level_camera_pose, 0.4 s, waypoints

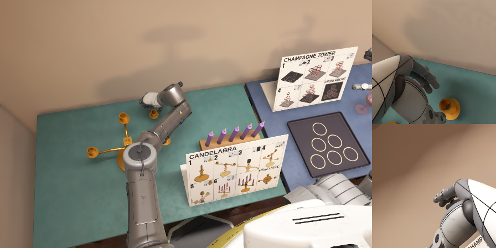R 597 565 495, -86 11 49, 44 -30 85, 104, tips 9 -10 133, 25 112 135, 7 113 135, -11 113 131. L -87 1033 602, 0 100 0, 94 0 -35, 45, tips 14 -20 134, 26 -81 136, 7 -82 135, -11 -44 72. Base. Camera 1123, 6 89 45, 100 -7 0
R649641374414511549544470585104t500500500i500500500m500500500r500500500 L478758400500600500594500465045t500500500i500500500m500500500r500500500 B500500500

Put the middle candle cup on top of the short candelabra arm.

L478765400500600500594500466045t500499500i500501499m500501500r500501499
